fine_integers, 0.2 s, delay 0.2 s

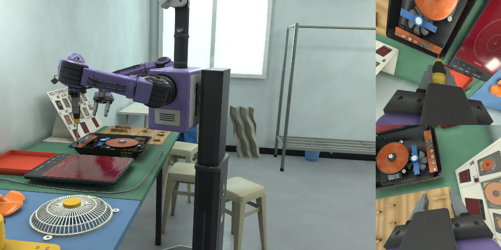R 569 -207 141, -10 57 -82, 98 18 0, 54. L 507 100 216, 0 1 -100, -43 90 0, 29. Base. Camera -405 1426 510, 27 -94 -22, -96 -29 4
56886,-20653,14079,-16816,-20095,-5368,5419,50726,10016,21615,-6895,30603,91,2859,0,0,0

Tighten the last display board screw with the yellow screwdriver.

56909,-20662,14059,-16812,-20095,-5370,5419,50737,9938,21390,9400,29927,92,0,12,0,0
